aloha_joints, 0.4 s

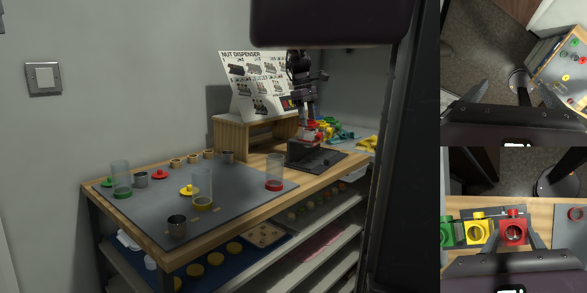R joints -24 119 -65 98 -11 25 -60, 90 -612 175, -23 9 -97, 37 93 -1, 57. L joints 127 34 -119 91 -84 30 141, 520 201 458, 0 0 -100, 0 -100 0, 110. Torso joints 939. Base. Camera 27 487 411, 33 -90 -30, -94 -34 -1
[2.224, 0.594, -2.074, 1.587, -1.461, 0.525, 2.456, 1.00, -0.420, 2.073, -1.129, 1.714, -0.200, 0.438, -1.055, 0.52, 0.939, 0.000, 0.000, 0.000]

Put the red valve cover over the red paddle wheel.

[2.224, 0.594, -2.074, 1.587, -1.461, 0.525, 2.457, 1.00, -0.426, 2.058, -1.119, 1.707, -0.205, 0.430, -1.057, 0.44, 0.939, 0.000, 0.000, 0.000]
